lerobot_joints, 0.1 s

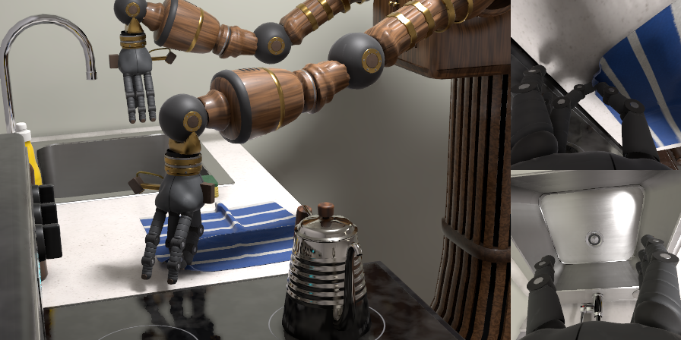R joints 52 0 61 0 -112 -90, 699 -236 130, 0 0 -100, 0 100 0, 126, tips 0 -75 145, 23 74 147, 0 74 147, -23 74 147. L joints 59 16 26 6 -82 36, 724 436 25, 6 5 -100, -64 -77 -7, 0, tips 0 10 146, 23 -79 145, 0 -6 147, -23 -78 145. Torso joints 857. Camera 938 1718 570, -25 -92 -29, -96 27 -3
{"right_j1.pos": 51.7, "right_j2.pos": 0.0, "right_j3.pos": 60.8, "right_j4.pos": 0.0, "right_j5.pos": -112.5, "right_j6.pos": -90.0, "right_grip.pos": 100, "right_thumb_x.pos": 0.0, "right_thumb_y.pos": -75.3, "right_thumb_z.pos": 145.1, "right_index_x.pos": 23.0, "right_index_y.pos": 73.6, "right_index_z.pos": 146.7, "right_middle_x.pos": 0.0, "right_middle_y.pos": 73.6, "right_middle_z.pos": 146.7, "right_ring_x.pos": -23.0, "right_ring_y.pos": 73.6, "right_ring_z.pos": 146.7, "left_j1.pos": 59.3, "left_j2.pos": 16.1, "left_j3.pos": 26.0, "left_j4.pos": 6.3, "left_j5.pos": -82.5, "left_j6.pos": 36.2, "left_grip.pos": 0, "left_thumb_x.pos": 0.0, "left_thumb_y.pos": 10.1, "left_thumb_z.pos": 146.0, "left_index_x.pos": 23.0, "left_index_y.pos": -79.0, "left_index_z.pos": 144.7, "left_middle_x.pos": 0.0, "left_middle_y.pos": -6.4, "left_middle_z.pos": 147.3, "left_ring_x.pos": -23.0, "left_ring_y.pos": -78.1, "left_ring_z.pos": 144.8, "t1.pos": 857.0}

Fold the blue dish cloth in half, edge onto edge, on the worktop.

{"right_j1.pos": 51.7, "right_j2.pos": 0.0, "right_j3.pos": 60.8, "right_j4.pos": 0.0, "right_j5.pos": -112.5, "right_j6.pos": -90.0, "right_grip.pos": 100, "right_thumb_x.pos": 0.0, "right_thumb_y.pos": -75.3, "right_thumb_z.pos": 145.1, "right_index_x.pos": 23.0, "right_index_y.pos": 73.6, "right_index_z.pos": 146.8, "right_middle_x.pos": 0.0, "right_middle_y.pos": 73.6, "right_middle_z.pos": 146.8, "right_ring_x.pos": -23.0, "right_ring_y.pos": 73.6, "right_ring_z.pos": 146.8, "left_j1.pos": 62.4, "left_j2.pos": 16.0, "left_j3.pos": 19.3, "left_j4.pos": 5.3, "left_j5.pos": -78.6, "left_j6.pos": 35.1, "left_grip.pos": 0, "left_thumb_x.pos": 0.0, "left_thumb_y.pos": -3.9, "left_thumb_z.pos": 139.4, "left_index_x.pos": 23.0, "left_index_y.pos": -77.9, "left_index_z.pos": 144.9, "left_middle_x.pos": 0.0, "left_middle_y.pos": 12.2, "left_middle_z.pos": 137.5, "left_ring_x.pos": -23.0, "left_ring_y.pos": -78.0, "left_ring_z.pos": 144.8, "t1.pos": 856.9}
